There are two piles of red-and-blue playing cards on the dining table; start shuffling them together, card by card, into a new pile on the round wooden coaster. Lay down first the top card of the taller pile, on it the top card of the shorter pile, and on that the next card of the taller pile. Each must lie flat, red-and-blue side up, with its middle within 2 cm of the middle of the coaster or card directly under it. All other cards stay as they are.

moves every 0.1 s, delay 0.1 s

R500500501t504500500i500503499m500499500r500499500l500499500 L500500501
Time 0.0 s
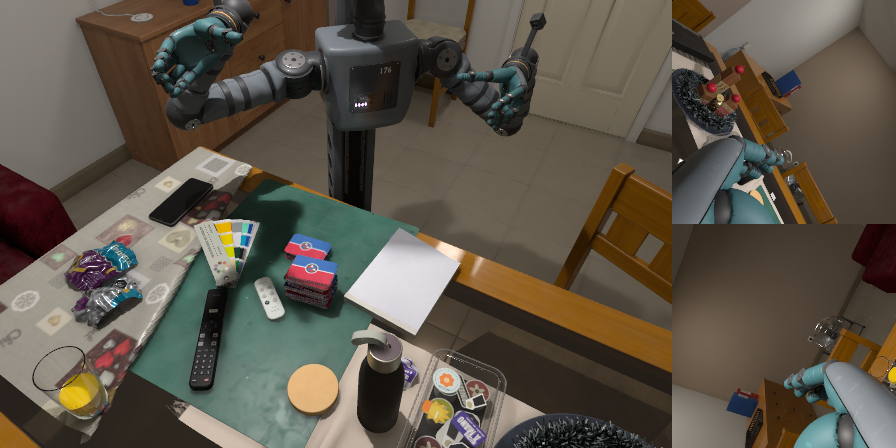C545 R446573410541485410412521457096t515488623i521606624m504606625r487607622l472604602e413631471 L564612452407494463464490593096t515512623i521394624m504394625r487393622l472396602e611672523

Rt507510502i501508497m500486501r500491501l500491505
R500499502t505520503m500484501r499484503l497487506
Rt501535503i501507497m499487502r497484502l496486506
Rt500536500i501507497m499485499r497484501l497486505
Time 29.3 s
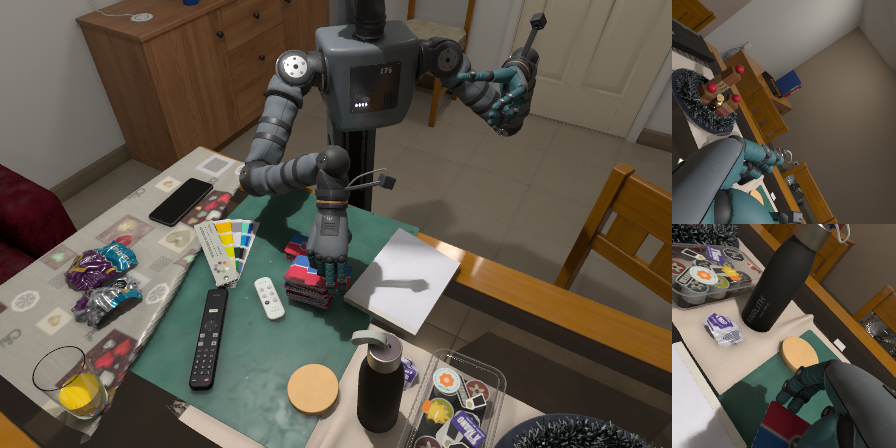C545 R496678394506600497486498401057t515511624i524583625m506582625r490541565l479539559e449665454 L564612452407494463463490593096t515512623i521394624m504394625r487393622l472396602e612672523

Rt500502500m500498500l500501499
hold
hold
R499498501
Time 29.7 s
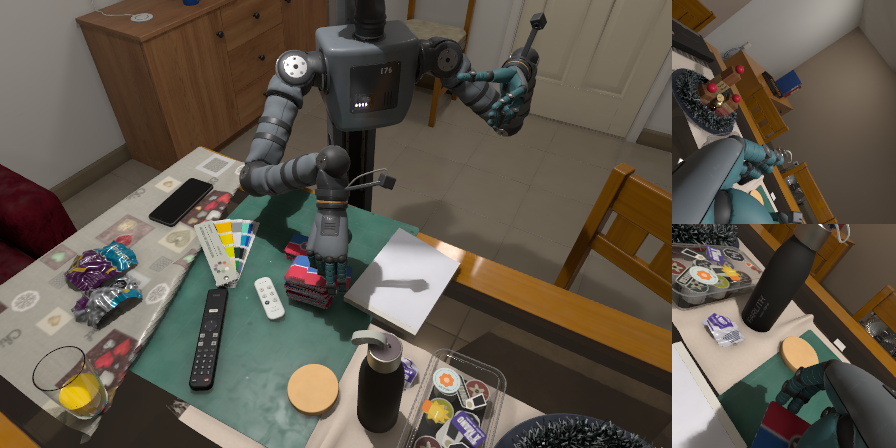C545 R496678394506600497486498401056t515511624i524582625m506582626r490541564l478540558e449665454 L564612452407494463463490593096t515512623i521394624m504394625r487393622l472396602e612672523

R499496501
R499494501
R500493501
R500491501
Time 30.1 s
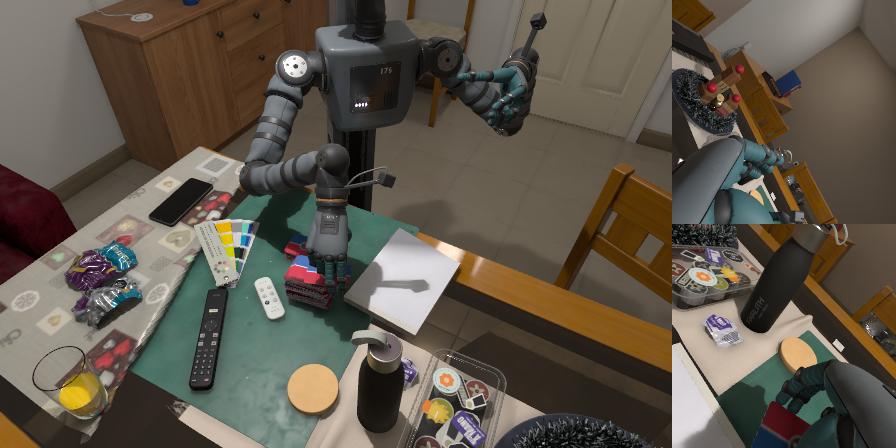C545 R496677394506600497486498401056t515511624i524582625m506582626r490541564l478540558e450664453 L564612452407494463463490593096t515512623i521394624m504394625r487393622l472396602e612672523

R499490501
R499493501
hold
hold
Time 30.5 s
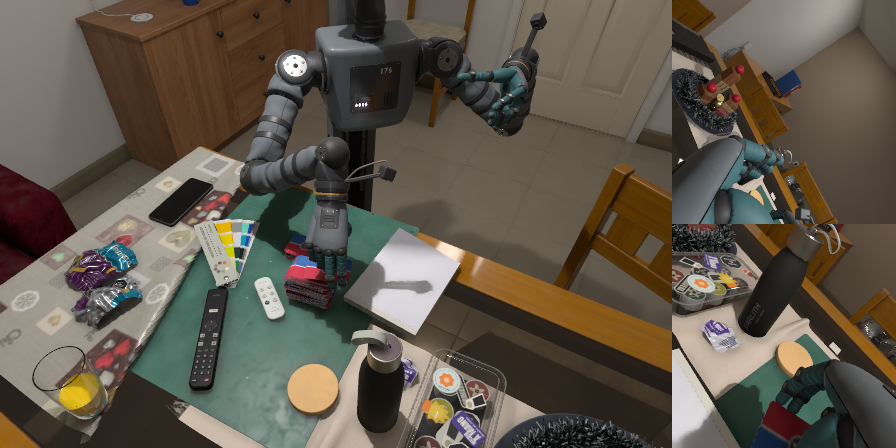C545 R496674394506600497486498401056t515511624i524582625m506582626r490541564l478540558e450663453 L564612452407494463463490593096t515512623i521394624m504394625r487393622l472396602e612672523

hold
R499505501
R499510501
R499511501
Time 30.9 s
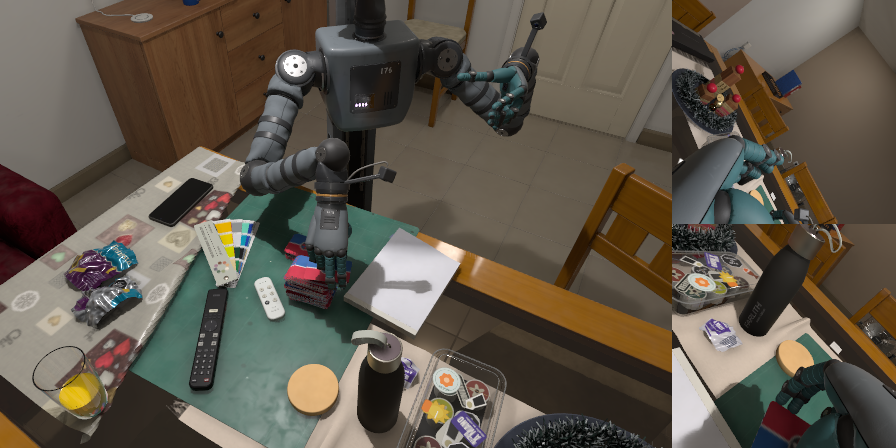C545 R496676394506600497486498401056t515511624i524582625m506582626r490541564l478540558e450664453 L564612452407494463463490593096t515512623i521394624m504394625r487393622l472396602e612672523

R500509501
R500505501
hold
hold
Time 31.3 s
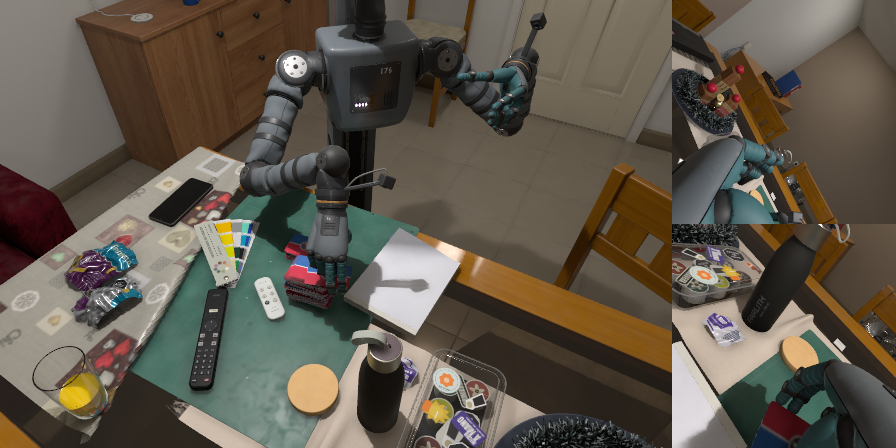C545 R496679394506600497486498401056t515511624i524582625m506582626r490541564l478540558e450665454 L564612452407494463463490593096t515512623i521394624m504394625r487393622l472396602e612672523

hold
hold
R499498501
R499496501
R500494501
